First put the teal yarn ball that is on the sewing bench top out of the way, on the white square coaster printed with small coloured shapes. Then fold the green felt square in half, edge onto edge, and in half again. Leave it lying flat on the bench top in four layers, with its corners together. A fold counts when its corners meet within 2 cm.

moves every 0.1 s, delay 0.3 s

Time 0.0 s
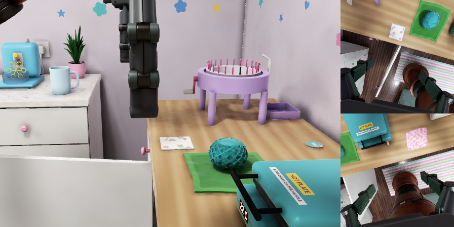C518 R492527347500600500509500400138e481477262 L473534470500600500509500400138e390503480

R500501500 L500501500
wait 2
L499501500
L499501501
L499501503499500499500
L499501504
L499501505499500498500
L499501506499500498500
L499502507499500498500
L499502508498500498500
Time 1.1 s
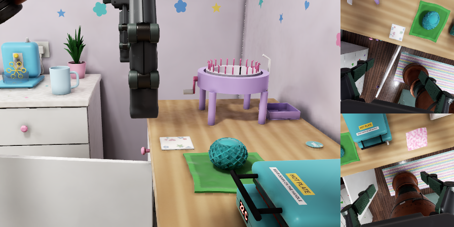C518 R492527347500600500509500400138e481477262 L472535471501600499509499400138e390503480

L499503508498500498500e495507503
L500504508497500497500e496508503
L500504509497501497500e496511504
L501505510497501497500
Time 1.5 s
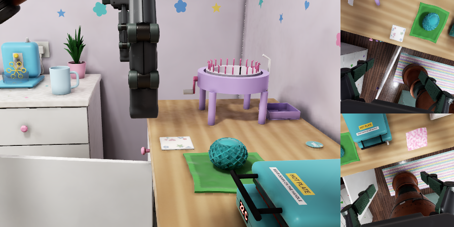C518 R492527347500600500509500400138e481477262 L472535473503600498509497400138e388504481

L501506510497501497500
L502508510496501497500
L502509509496501496500e496512504
L503510509495502496500e498516505
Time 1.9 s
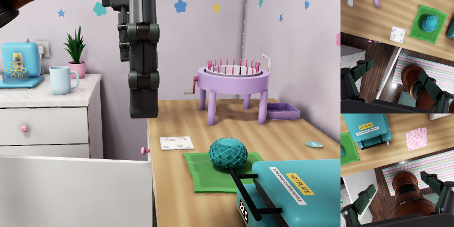C518 R492527347500600500509500400138e481477262 L472536476506600494508494401138e387506482

L504511509495502496500e498517505
L506512508495503496500e501517505
L508514507495503496500e501516504
L510515505494504496500e505519505
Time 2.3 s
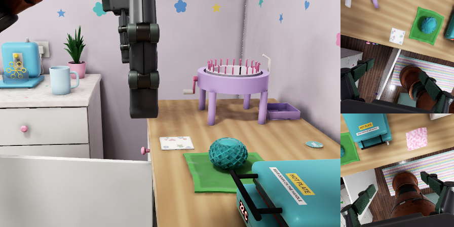C518 R492527347500600500509500400138e481477262 L473539479509599489506489401138e385510483

L512516504494504495500e507519505
L515517502494505495500e506519504
L516517499494505495500e509520504
L518518497494506495500e513519504
